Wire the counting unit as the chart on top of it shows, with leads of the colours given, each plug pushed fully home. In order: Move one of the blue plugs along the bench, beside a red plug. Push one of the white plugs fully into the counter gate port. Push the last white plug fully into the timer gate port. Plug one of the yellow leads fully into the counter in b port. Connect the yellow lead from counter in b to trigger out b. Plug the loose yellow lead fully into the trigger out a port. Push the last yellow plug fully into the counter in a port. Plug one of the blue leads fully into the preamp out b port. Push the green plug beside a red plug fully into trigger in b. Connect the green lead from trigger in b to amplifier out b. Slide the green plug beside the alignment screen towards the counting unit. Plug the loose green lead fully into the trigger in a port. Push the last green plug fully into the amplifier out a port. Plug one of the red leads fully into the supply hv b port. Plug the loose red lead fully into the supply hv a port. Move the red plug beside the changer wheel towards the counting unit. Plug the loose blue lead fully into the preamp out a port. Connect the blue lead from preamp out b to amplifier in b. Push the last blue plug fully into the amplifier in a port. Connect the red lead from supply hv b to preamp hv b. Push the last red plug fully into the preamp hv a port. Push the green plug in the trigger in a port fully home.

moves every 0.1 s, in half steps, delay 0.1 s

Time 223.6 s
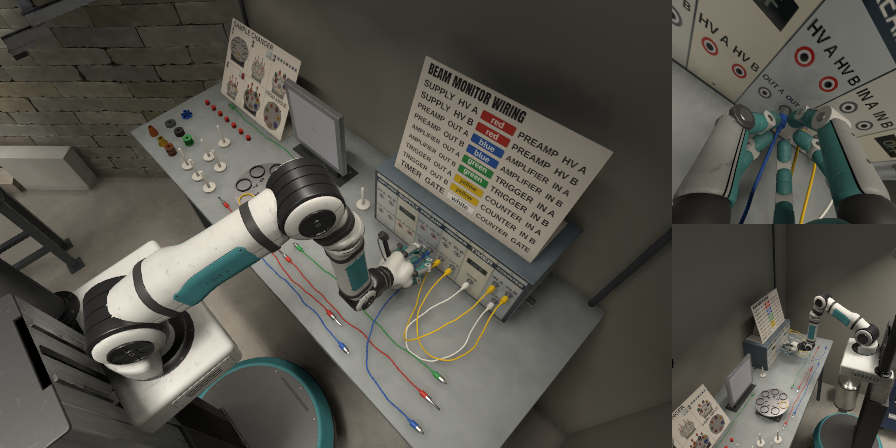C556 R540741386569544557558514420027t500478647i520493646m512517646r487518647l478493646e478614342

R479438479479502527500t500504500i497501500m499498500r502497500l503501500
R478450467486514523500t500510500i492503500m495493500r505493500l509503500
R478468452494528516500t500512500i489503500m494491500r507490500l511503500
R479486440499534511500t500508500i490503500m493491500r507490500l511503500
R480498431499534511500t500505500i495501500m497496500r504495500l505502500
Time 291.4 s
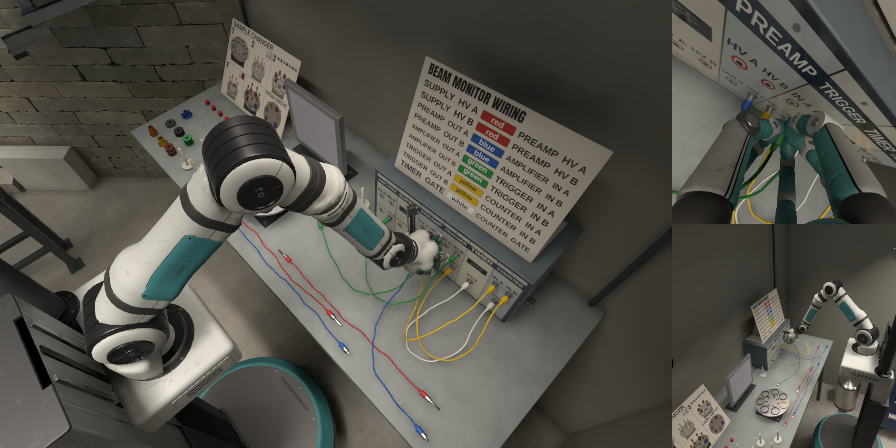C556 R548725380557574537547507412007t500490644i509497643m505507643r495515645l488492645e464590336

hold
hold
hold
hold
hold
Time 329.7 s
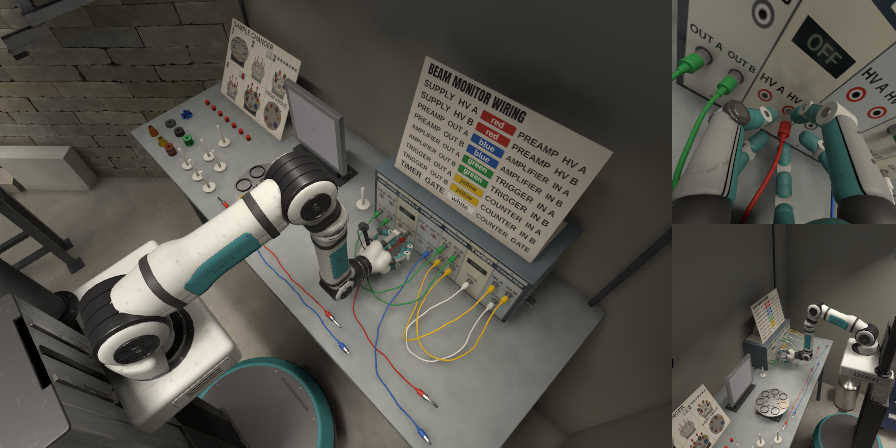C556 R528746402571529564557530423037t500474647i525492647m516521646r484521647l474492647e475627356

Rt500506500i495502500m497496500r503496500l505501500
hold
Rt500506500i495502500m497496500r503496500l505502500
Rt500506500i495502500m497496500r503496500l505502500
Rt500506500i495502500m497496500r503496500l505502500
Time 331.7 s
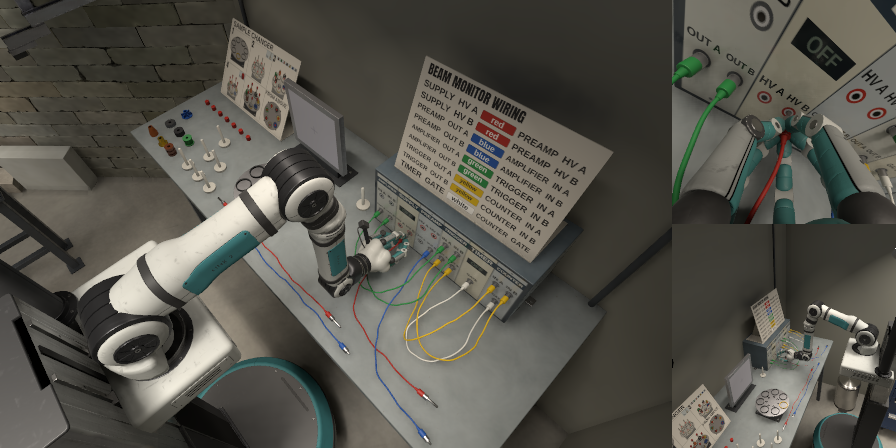C556 R528746403573530562555530422009t500490647i512497647m507511646r492511646l489497646e474626357

R516498512
R518498513
R521498515
R518500513
R518500512
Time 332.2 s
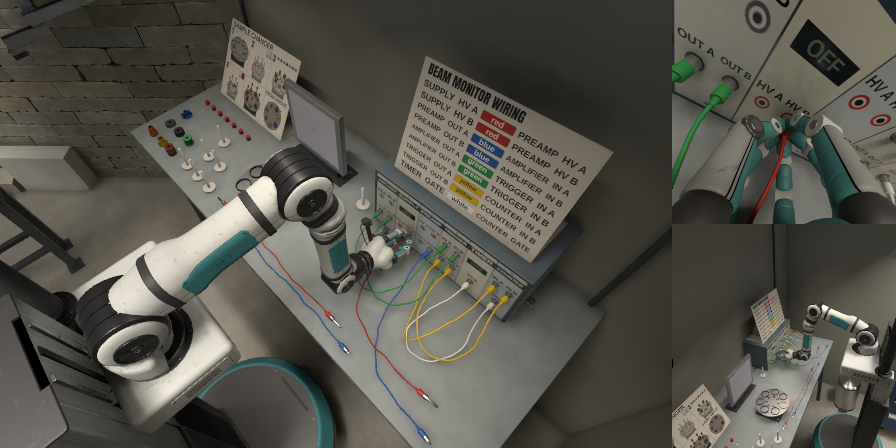C556 R531746405573530562555529421009t500490647i512497647m507511646r492511646l489497646e473626358

R515500510
hold
hold
R512500507t500510495i487504493m493490493r507490493l512503493
R507500504t500500501i499500500m500499500r500499500l501500500
R507500502t500499500i501500500m500501500r500501500l499500500
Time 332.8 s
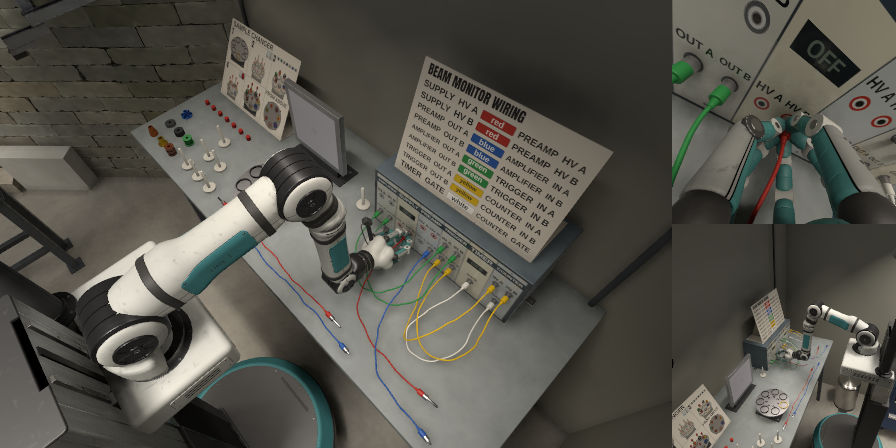C556 R531746405573530562555529421009t500489647i512497647m507511646r492511647l488497646e473626358

R504500501
R502500499t500500498i501500499m500501499r500501499l500500499
R499498496t500500499m501501499r499501499l499500499
R496498493t500495499i504499499m503504499r497504499l496499499
R490496488t500497499i502499500m502502500r499501500l498499500
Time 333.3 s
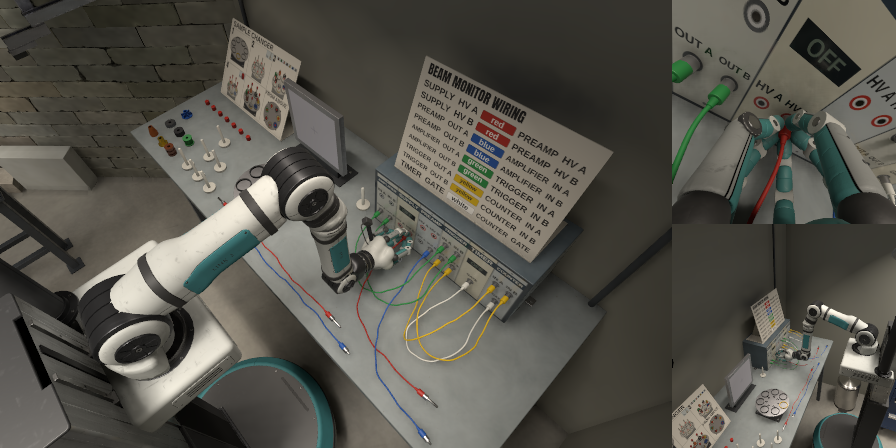C556 R531746405573530562554529421014t500486647i515496647m509513646r491513646l486496646e474626358

R483488484495500505500t500494499i505498500m503504501r497504501l495498500
R480476483489500512500t500493500i506497501m504505501r496505501l494497501
R482462482484500517500t500491500i508497500m506508501r494508500l491496500
R482452482481500522500t500490500i510496500m507509500r493509500l489496500
R482444480478500525500i507497500l492497500
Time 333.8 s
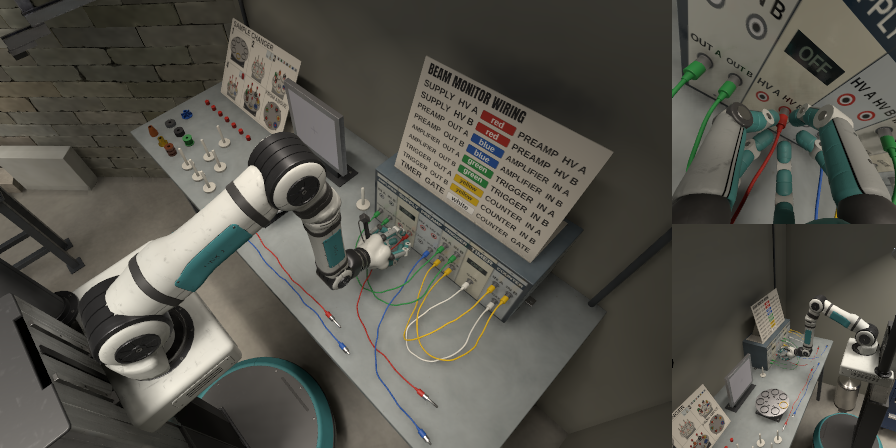C556 R526741400569543558551527419032t500476646i522493646m514520646r486520646l479493646e471616356

R480442481479502527500m503503500r498503500
R473454479487516520500m501500500
R464470477497530511500
R455484475502536508500m499499500
R449488473502536506500
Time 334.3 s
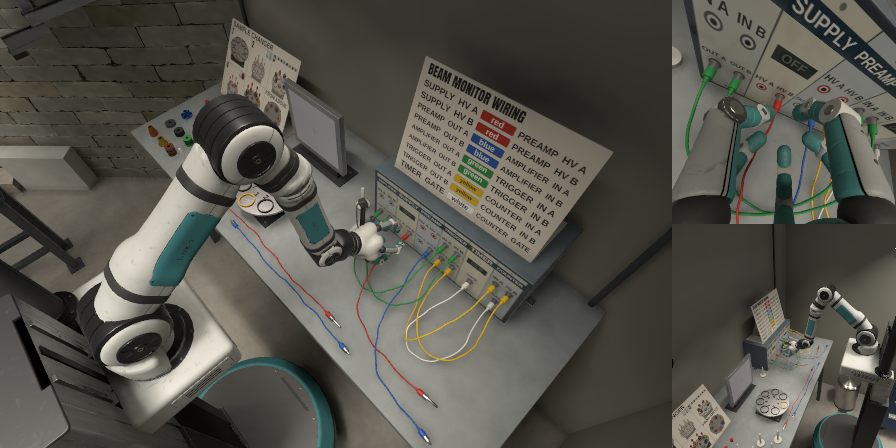C556 R518730394567561543534526410043t500471646i528491647m518524646r483524646l472491646e458594351

R440492471499536504500
R432498467497536505500
R426504467495536505500
R422508466495534505500
R420512467495534504500
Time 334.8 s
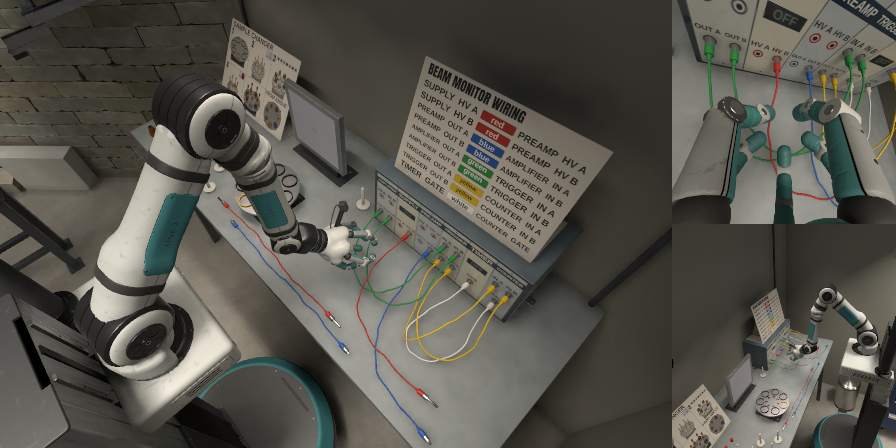C556 R501729386574565519501526403043t500471646i528491647m517524646r483524646l472491646e445589359

R420518467493534504500
R423522470492532502500
R426524473492532502500
R430528474492536502500
R435530477494538500500
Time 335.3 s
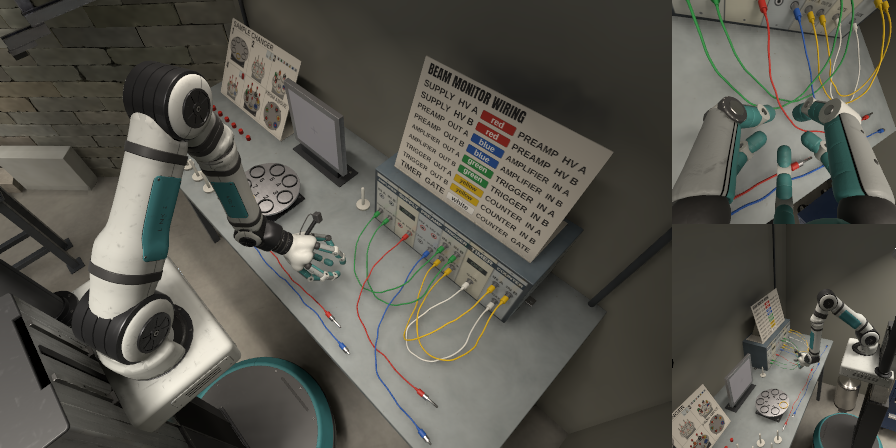C556 R479735378573568492471520406043t500471646i528491647m517524646r483524646l472491646e430591371

R446530478496538499500
R459528481498536499500
R470528484500538500500
R479526485502538499500
R486524487504536499500
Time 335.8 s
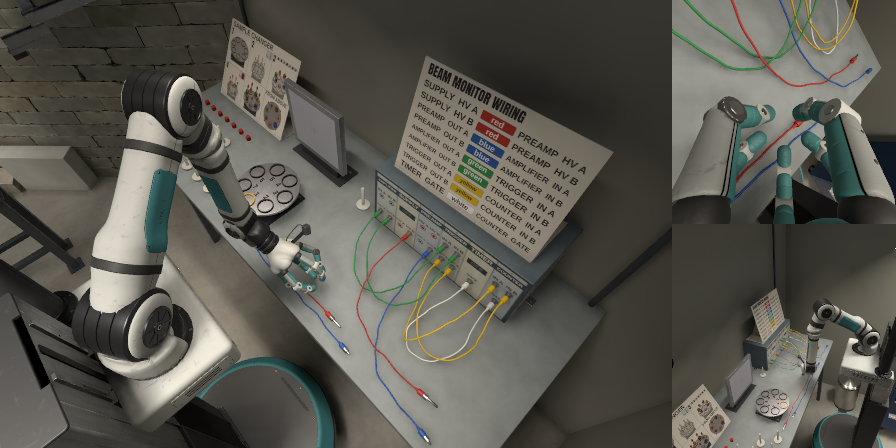C556 R467743372566567465440519422043t500471646i528491647m517524646r483524646l472491646e422600381

R491522490504536501500
R496520493504538501500
R500520492506536500500
R502516493506532500500
R502512493504526501500
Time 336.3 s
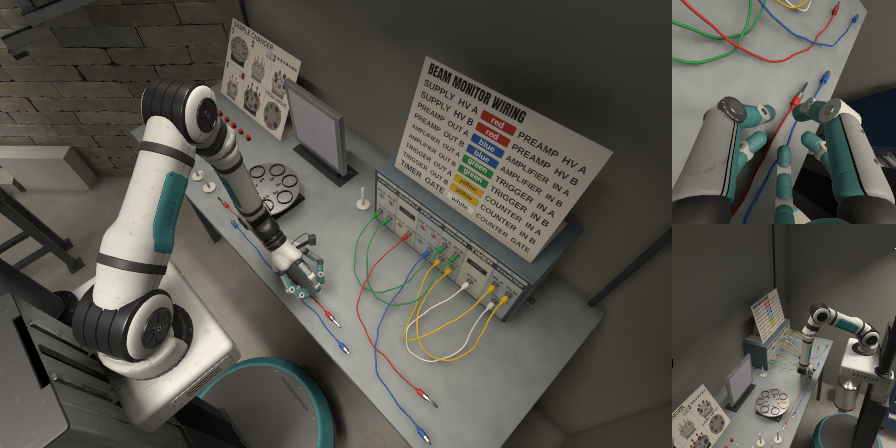C556 R465749370551568448418522447043t500471646i528491647m517524646r483524646l472491646e426606384

R501506496502514501500
hold
hold
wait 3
R501498496
hold
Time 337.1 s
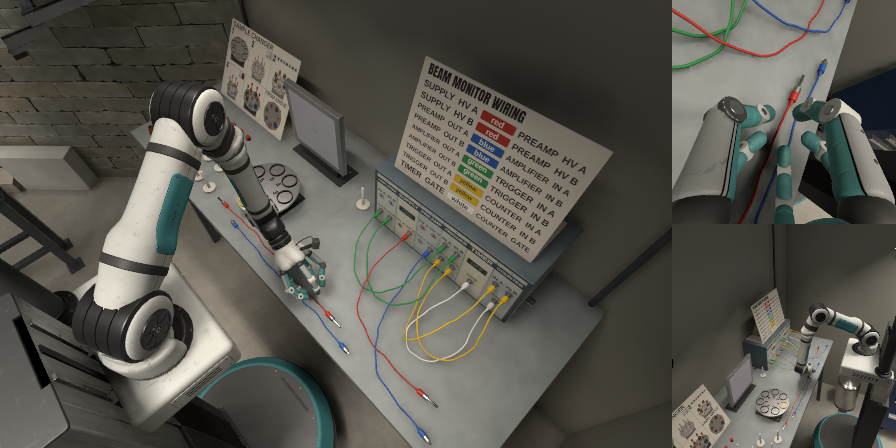C556 R465751370546569445413522455043t500471646i528491647m517524646r483524646l472491646e429608384

hold
hold
R513500480
R526502461
R532504453502498499500
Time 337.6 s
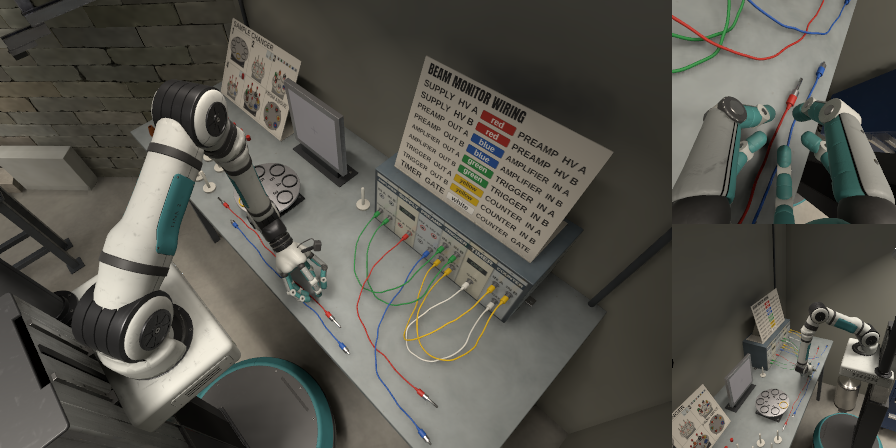C556 R467751367546569445413522455043t500471646i528491647m517524646r483524646l472491646e430607383

R530504454
R528502452500496500500
R527502455
R522508467
R515516479
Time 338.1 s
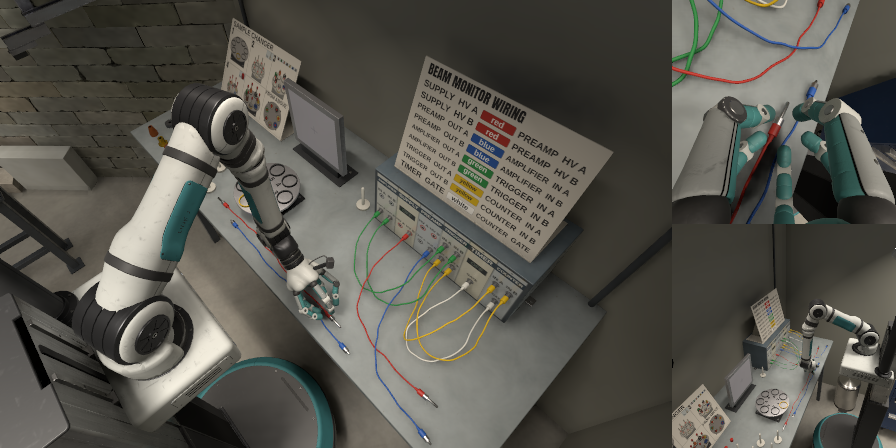C556 R475752355547570446414522454043t500471646i528491647m517524646r483524646l472491646e439607379

R507518490
R503516495
R501512496
R501508496t500501500i498501500m500499500r500499500l501501500
R503506497t500505500i495502500m498496500r501497501l504502500
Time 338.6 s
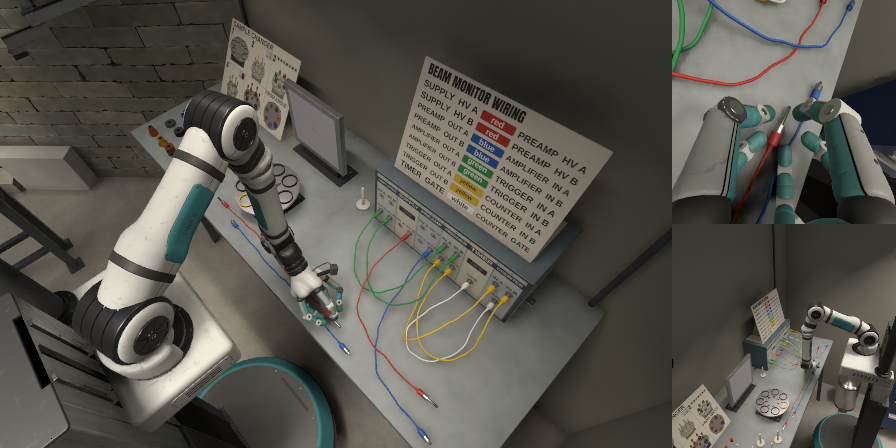C556 R476756353547570446414522453041t500471646i528491647m517524646r485523645l473490646e442611379

R503506497t500508500i492503500m496494500r502495501l506503501
R501508498t500510500i490503500m494492500r503493501l508504501
R501508498t500502500i498501499m499499500r498499501l500501500
Rt500504498i493502496m496495497r501495498l505503497
R501504496t500504498i493502496m496495497r500494498l505503497
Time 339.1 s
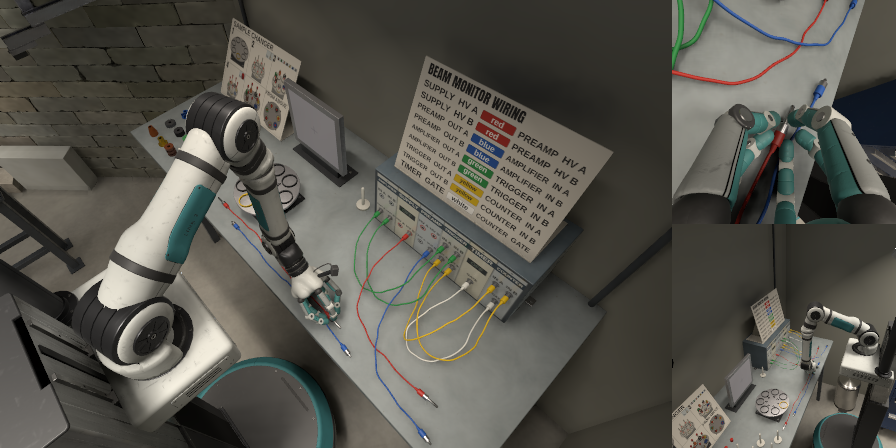C556 R477758353547570446414522453026t500479646i520494646m513518646r491517645l482492646e443613380

Ri493502498
Rl503503499
R501498496t500502499i497501499m498497499r500495499l504504498
R501490498t500505497i493502496m496494496r502491496l508506495
R499478498t500504498i495502497m497496498r501492497l507506496
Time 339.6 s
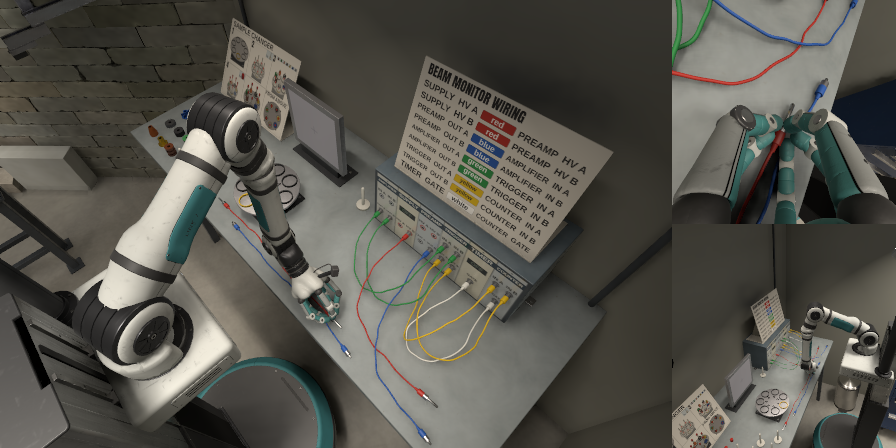C556 R477758353547570446414522453015t500484644i512496643m509512643r493515644l484492645e443613380

R499468498t500504498i494502497m496495497r503490495l509507495
R499464498t500504499i495502497m497495497l509507495
R499476496i495502497m496495497r503490495
Ri495502497r502489495l509507495
Rt500504498i494502497m496495497r502489495
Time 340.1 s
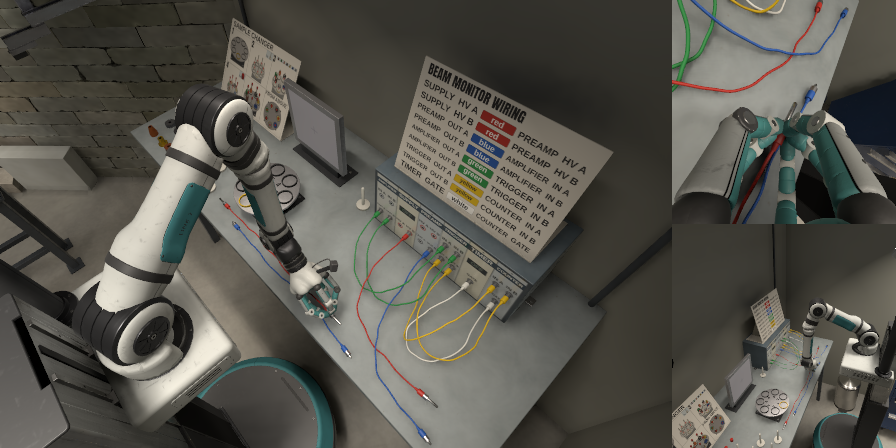C556 R477751353547570446414522453010t500488643i509497641m507509642r495514644l487492644e442606377

Rl509508495
Rr503489495
Rt500504498l509508494
Rm496495497
Rr503488494l509508494
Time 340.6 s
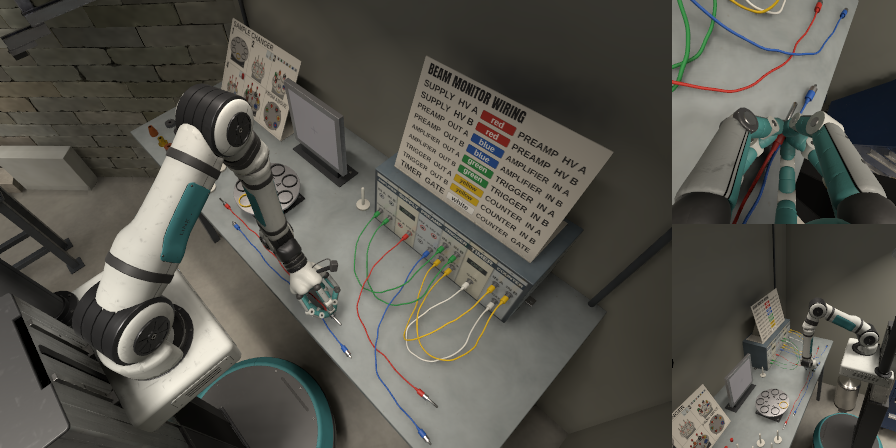C556 R477751353547570446414522453009t500488643i508497642m506509642r496514644l488492644e442607377

hold
Ri494503497
hold
Rm496495496
R502476491500494500500t500505498
R505446480502486501500m496494496l510508494
R518432460505486503500
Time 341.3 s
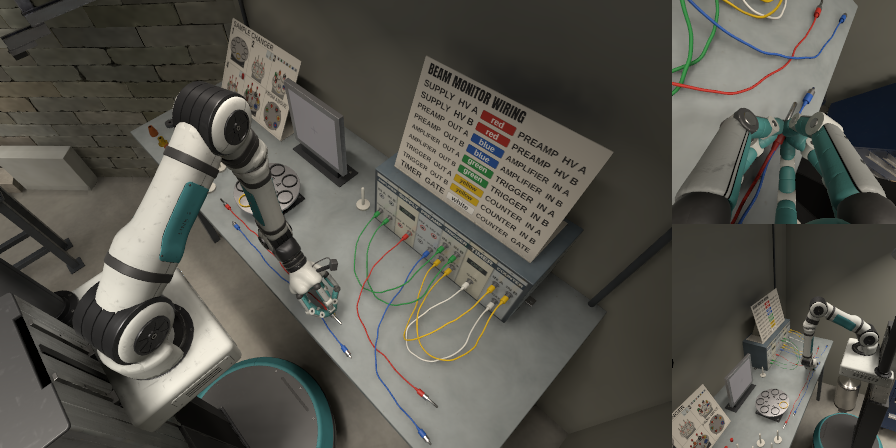C556 R477748352549570448416522451009t500488643i508497642m506509642r496514644l488492644e441605376

R535432442505490503500i493503496
R552444429506498500500
R559456423506504498500t500505497
R565470421506506498500r503487494
R569478420507508496500
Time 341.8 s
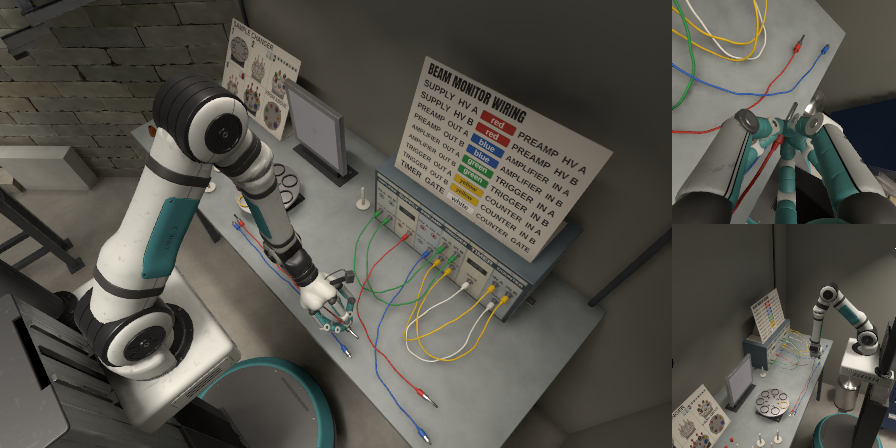C556 R489733335550573454418524449009t500488644i508497642m506509642r496514644l488492645e447587356

R569482420507506496500
R566486419505504496500
R567492421503498497500
R570496426503492497500
R560498449503480497500
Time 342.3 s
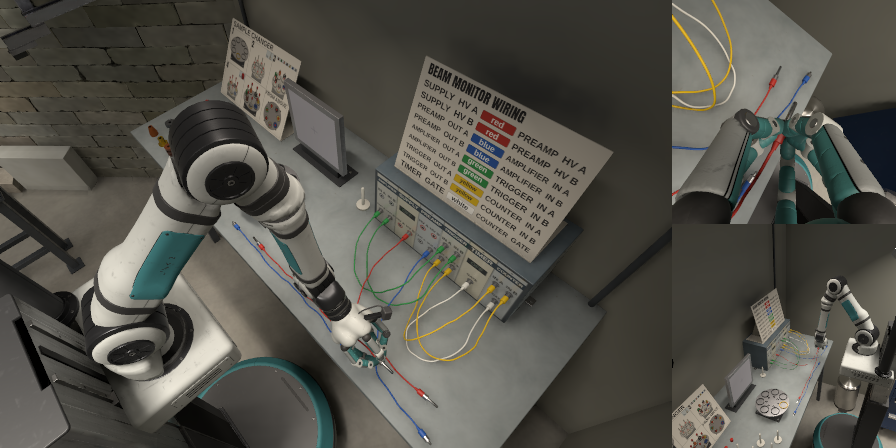C556 R508730314551574457417529452009t500488644i508497642m506509642r496514645l488492645e457583335

R541500478502470499500
R519500507499466504500
R504498530499464504500
R494498545499462504500
R489500555499462504500
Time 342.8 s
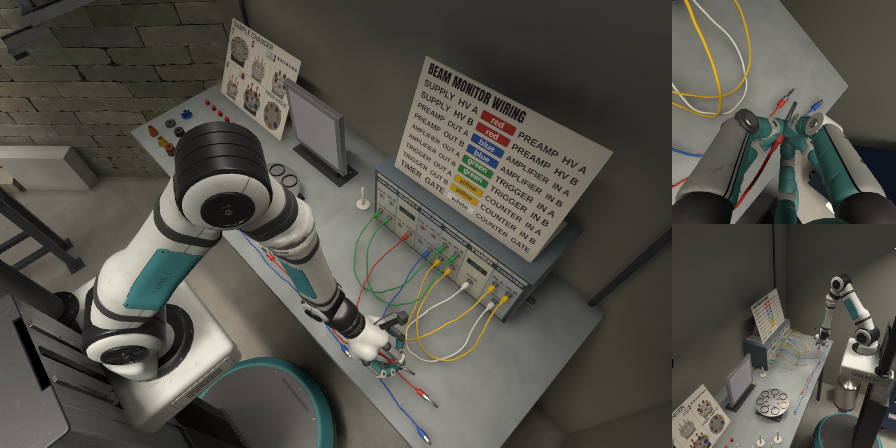C556 R516730314559576473434527430009t500488644i508497642m506509642r496514645l488492645e460583325

R485502563499464504500
R482502570499464504500
R481502572499464504500
R480504574501462504500
R479506579501462504500
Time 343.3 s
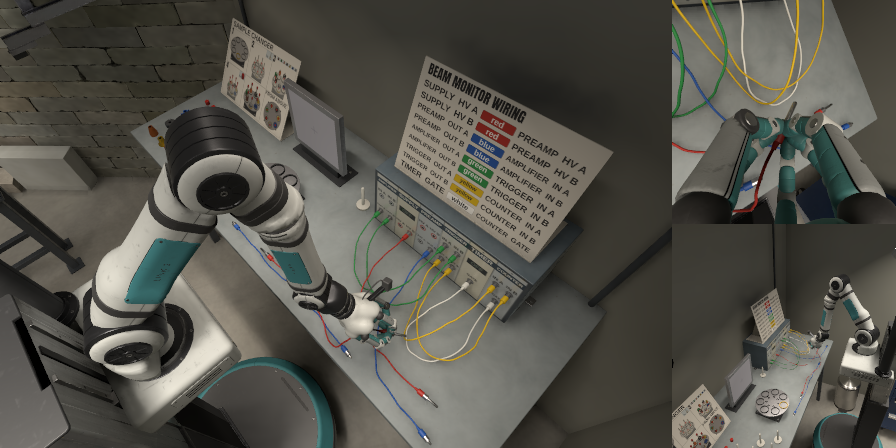C556 R512731333562578493460523411009t500488644i508497642m506509642r496514645l488492645e457582330

R480504583501464502500
R483502586501464502500
R485502587501462502500
R488506591500462500500
R490508596501464498500
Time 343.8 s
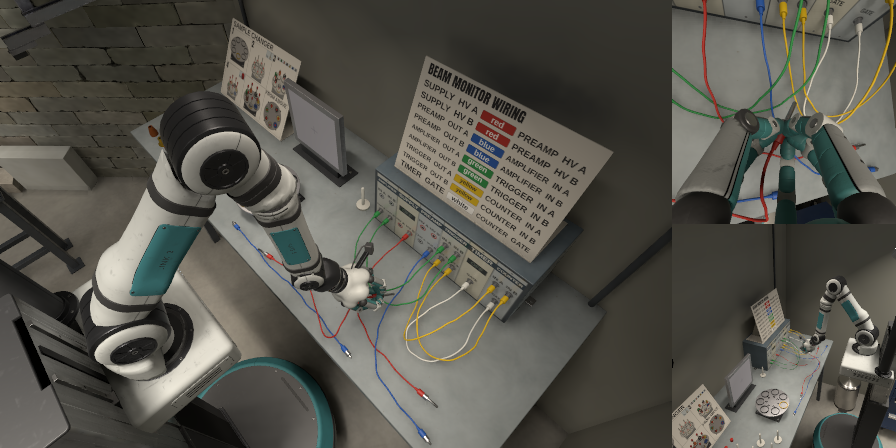C556 R508733358559580514493522403009t500488644i508497642m506509642r496514645l488492645e454582338

R495512599501464498500
R501516599501464498500
R509516597503464495500
R515516596503466495500
R524520593503470495500
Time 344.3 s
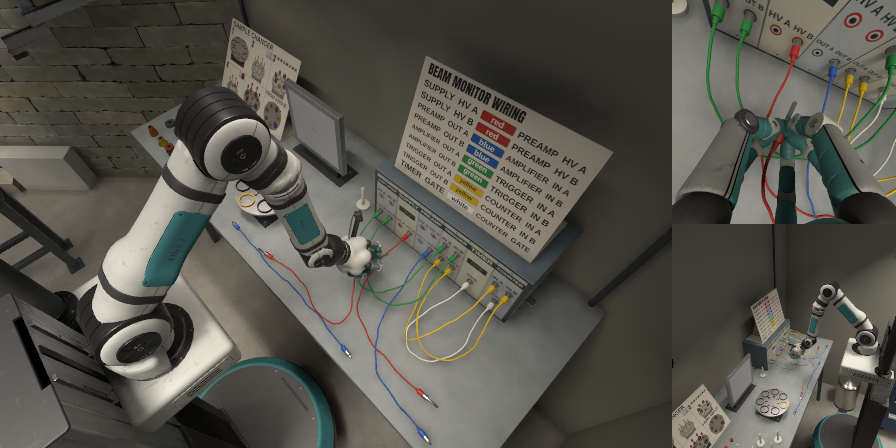C556 R508737386554578533526522406009t500488644i508497642m506509642r496514645l488492645e455589349

R535524588502472493500
R541524569502478493500
R537520548502486493500
R524510524503492495500
hold
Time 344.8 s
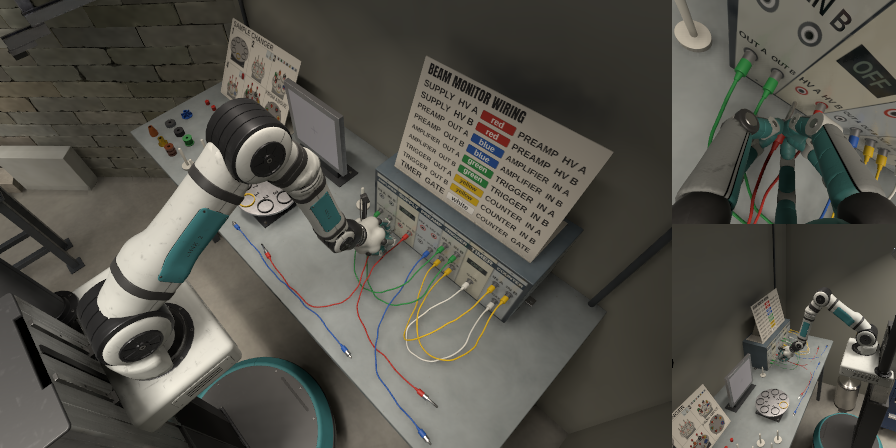C556 R517743406550574544546520413009t500488644i508497642m506509642r496514645l488492645e460599357

R501498498
hold
hold
hold
hold
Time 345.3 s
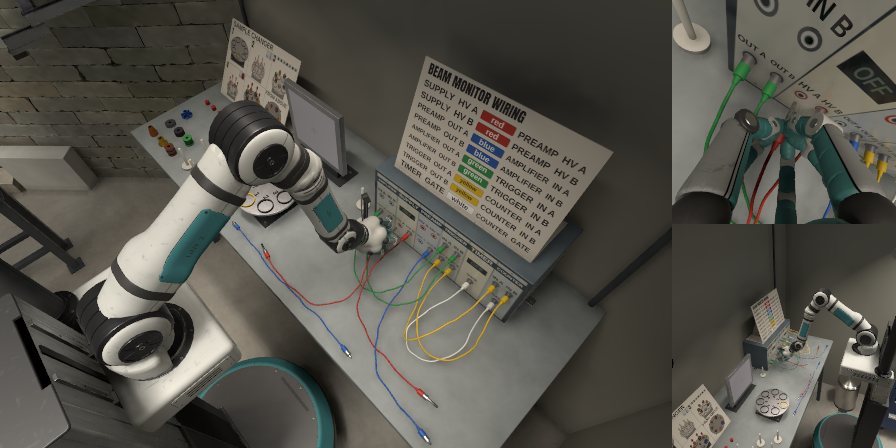C556 R518743406550574545546521414009t500488644i508497642m506509642r496514645l488492645e460601357

hold
hold
hold
hold
hold
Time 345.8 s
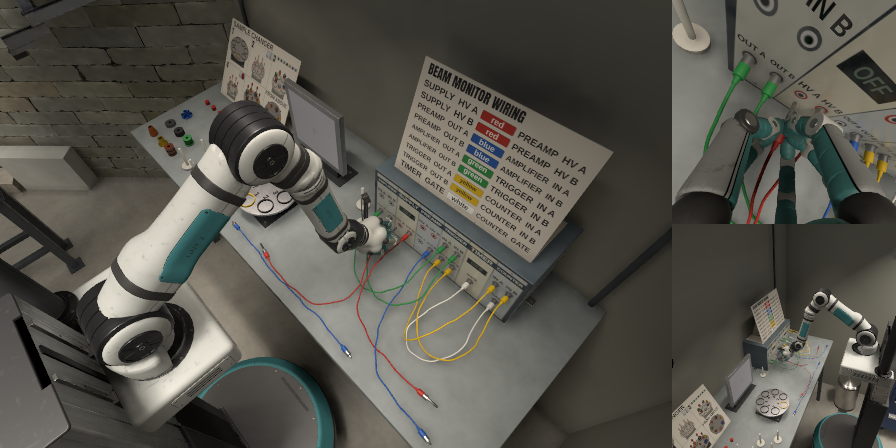C556 R518743406550574545546521414009t500488644i508497642m506509642r496514645l488492645e460601357

R504496501503500497500
R509496504507500494500
R512498505
R510498505
R509496508
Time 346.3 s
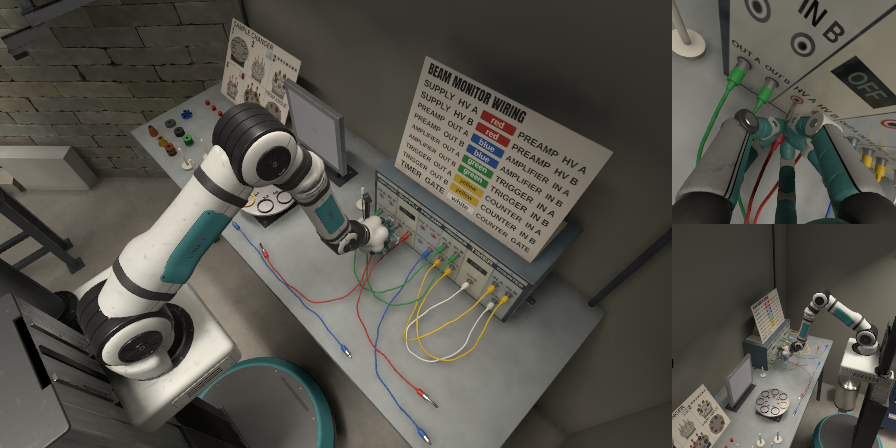C556 R520743408552571547547522414009t500488644i508497642m506509642r496514645l488492645e461602357

R509498508
R508498506
R508498506
R508498506
R510496505
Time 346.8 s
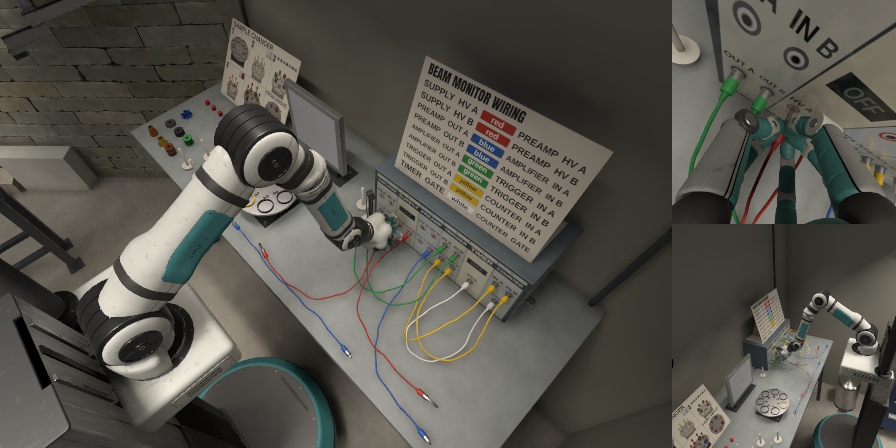C556 R522743410552571547547522414009t500488644i508497642m506509642r496514645l488492645e462603358

hold
hold
hold
hold
hold
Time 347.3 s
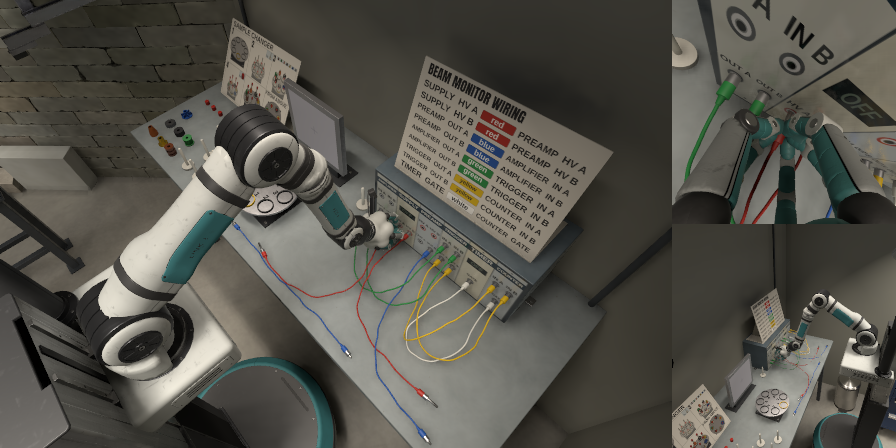C556 R523743410552571547547522414009t500488644i508497642m506509642r495514645l488492645e462603358

hold
hold
hold
hold
hold
